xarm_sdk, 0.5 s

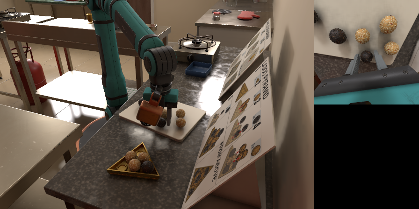R 488 117 35, 0 1 -100, 40 91 1, 42. Camera 1147 -57 528, -82 20 -53, 25 97 -2
arm.set_servo_cartesian([488.2, 117.0, 34.9, 179.7, -0.1, 156.2])
arm.set_gripper_position(321)

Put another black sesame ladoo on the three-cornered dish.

arm.set_servo_cartesian([488.3, 116.9, 34.8, 179.8, -0.2, 156.2])
arm.set_gripper_position(247)
